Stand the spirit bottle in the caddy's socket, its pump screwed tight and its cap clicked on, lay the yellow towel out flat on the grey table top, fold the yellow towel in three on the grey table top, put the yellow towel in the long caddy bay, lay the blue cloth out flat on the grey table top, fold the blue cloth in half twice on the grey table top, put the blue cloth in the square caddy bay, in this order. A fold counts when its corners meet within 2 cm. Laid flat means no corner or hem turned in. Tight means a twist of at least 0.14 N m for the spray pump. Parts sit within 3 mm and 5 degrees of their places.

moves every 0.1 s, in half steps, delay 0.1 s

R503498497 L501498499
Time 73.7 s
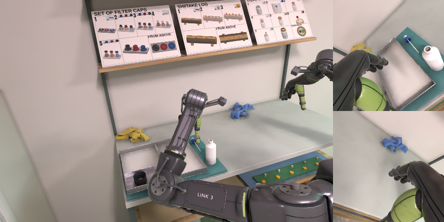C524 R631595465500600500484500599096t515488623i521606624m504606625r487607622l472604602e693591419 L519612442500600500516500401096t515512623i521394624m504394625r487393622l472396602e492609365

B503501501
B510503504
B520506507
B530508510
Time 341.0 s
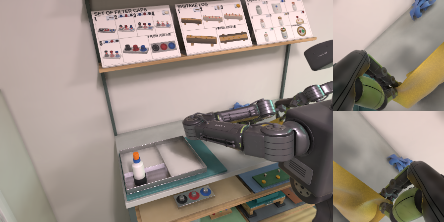C524 R638632502495598519450481585000t514531623i525545624m506544624r490543556l478542551e728580485 L588635481494598517523518404000t516463624i524452625m506458623r490457556l478458551e521605445

hold
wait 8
R499498499 L499498499 B499500500
R497498503 L497498503 B497499500
R493498507 L493498507 B495498500
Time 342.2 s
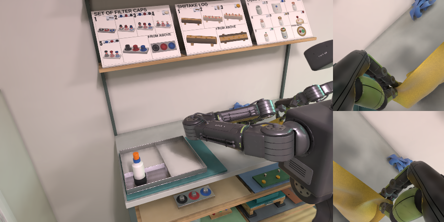C524 R637632502495598519450481585000t514531623i525545624m506544624r490543556l478542551e728580485 L588635481494598517523518404000t516463624i524452625m506458623r490457556l478458551e521605445

R493498510 L490498510 B493498500
R491496514 L490498513 B491497500
R487496515 L487498515 B489497500
R486498520 L486498520 B487496500
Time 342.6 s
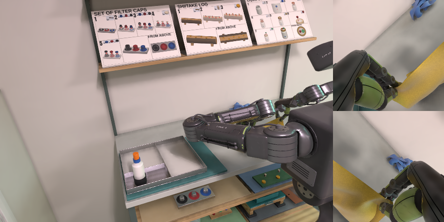C524 R637632502495598519450481585000t514531623i525545624m506544624r490543556l478542551e728580483 L588635481494598517523518404000t516463624i524452625m506458623r490457556l478458551e521605441

R484498521 L483498522 B486496500
R484498524 L483498522 B485496500
R484498524 L484498524 B485496500
R483498522 L483498522 B485495500
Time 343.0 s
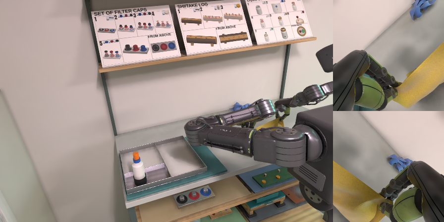C524 R637632502495598519450481585000t514531623i525545624m506544624r490543556l478542551e728580480 L588635481494598516523517404000t516463624i524452625m506458623r490457556l478458551e522605433

R485498522 L483498522e489492489 B486495500
R487498521 L487498521 B487496500
R487498518 L487498518 B488497500
R487498515 L487498515 B490497500
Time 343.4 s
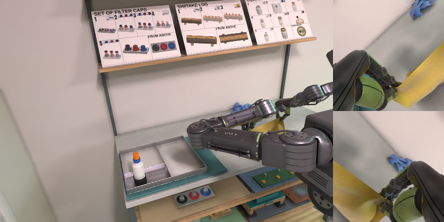C524 R638632502495598519450481585000t514531623i525545624m506544624r490543556l478542551e729580476 L588635481494598516523517404000t516463624i524452625m506458623r490457556l478458551e524604426

R490498513 L489498511 B492497500
R494498508 L491498508 B494498500
R497498506 L496498507 B496499500
L499498501
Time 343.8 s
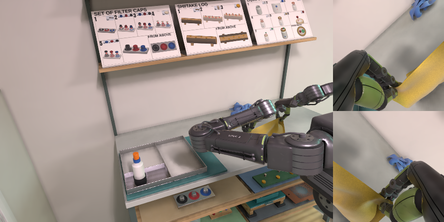C524 R638632501495598519450481585000t514531623i525545624m506544624r490543556l478542551e729580474 L588635481494598517523518404000t516463624i524452625m506458623r490457556l478458551e526604421

hold
hold
hold
hold
